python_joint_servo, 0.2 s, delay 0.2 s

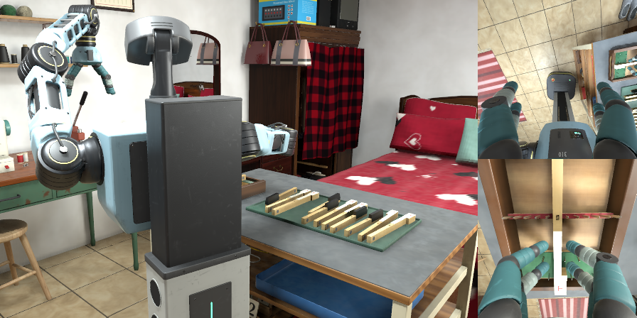R joints 65 69 -61 98 -99 96 15, 474 -376 71, 0 -1 -100, -98 -20 0, 25, tips 19 -20 131, 19 20 131, -19 21 131, -19 -21 131. L joints 139 3 -111 42 -44 115 -49, 475 60 429, 0 0 -100, 0 -100 0, 112, tips 19 66 131, 19 -66 131, -19 -66 131, -19 66 131. Torso joints 615. Base. Camera -874 406 520, 81 -54 -23, -56 -83 0
right.servo_j([1.135, 1.197, -1.070, 1.707, -1.726, 1.681, 0.259])
right.gripper.move(0.025)
right.move_thumb(0.019, -0.020, 0.131)
right.move_index(0.019, 0.020, 0.131)
right.move_middle(-0.019, 0.021, 0.131)
right.move_ring(-0.019, -0.021, 0.131)
left.servo_j([2.426, 0.045, -1.932, 0.739, -0.763, 2.006, -0.853])
left.gripper.move(0.112)
left.move_thumb(0.019, 0.066, 0.131)
left.move_index(0.019, -0.066, 0.131)
left.move_middle(-0.019, -0.066, 0.131)
left.move_ring(-0.019, 0.066, 0.131)
torso.move(0.615)
base.move(0.000, 0.000, 0.000)

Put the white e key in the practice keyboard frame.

right.servo_j([1.157, 1.194, -1.057, 1.707, -1.715, 1.715, 0.260])
